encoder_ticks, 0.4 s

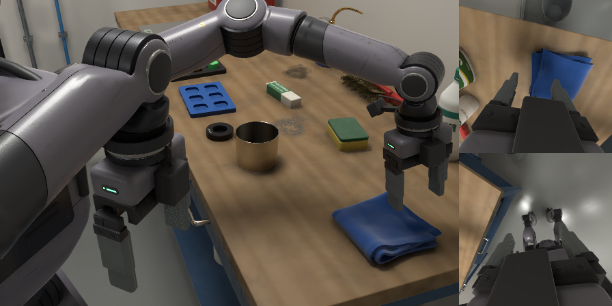R joints 114 3 -80 89 -66 101 -90, 340 34 1087, 0 0 -100, 0 -100 0, 94. L joints -64 136 45 58 118 -72 -40, 574 449 952, 15 2 -99, -68 -72 -11, 70. Torso joints 331. Camera 604 -294 1464, -38 75 -53, 90 44 -2
3340,2083,1139,3058,1294,3196,1026,94,1325,3597,2565,2705,3392,1233,1598,70,331

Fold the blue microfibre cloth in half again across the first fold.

3340,2083,1139,3059,1294,3196,1026,94,1411,3607,2568,2741,3400,1144,1636,70,331
